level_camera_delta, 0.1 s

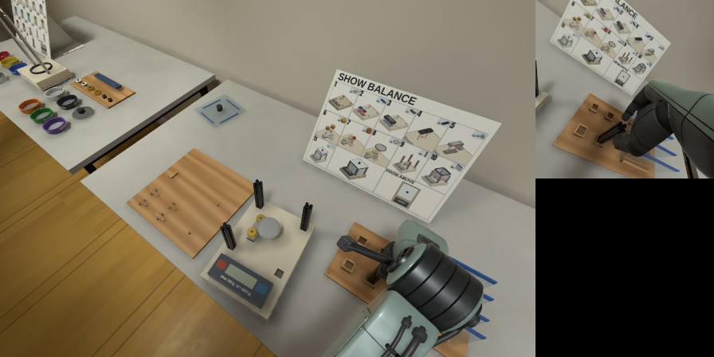R 235 525 182, 0 100 0, 66 0 75, 18, tips 19 30 148, 20 82 150, 8 52 89, -13 49 80. Base. Camera 661, -2 79 61, 100 3 0

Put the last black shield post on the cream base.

R500510501500500500499t500500500i500499500m500500500r500500500 B500500500
